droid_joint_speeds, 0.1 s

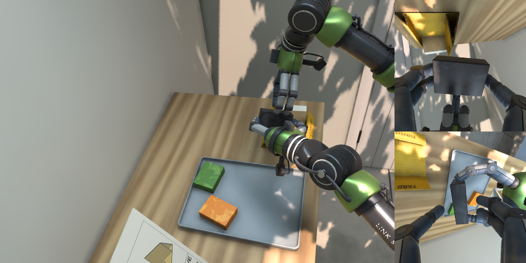R joints -21 32 91 -7 -103 -112, 603 48 198, -13 50 -86, -70 57 44, 51, tips 0 -35 145, 12 34 146, -12 34 147. L joints -12 -10 115 -24 -26 -96, 592 78 164, 70 -57 -44, 71 65 28, 75, tips 0 46 145, 12 -47 146, -12 -47 147. Torso joints 685. Base. Camera 219 551 774, 59 -38 -71, -67 -73 -16

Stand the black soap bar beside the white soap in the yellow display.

[0.00, 0.00, -0.04, 0.00, 0.04, 0.01, 0.59, 0.000, 0.000, 0.000, 0.000, 0.000, 0.000, 0.000, 0.000, 0.000, 0.00, 0.00, 0.00, 0.00, 0.00, 0.00, 0.52, 0.000, 0.000, 0.000, 0.000, 0.000, 0.000, 0.000, 0.000, 0.000, 0.000, 0.000, 0.000, 0.00]
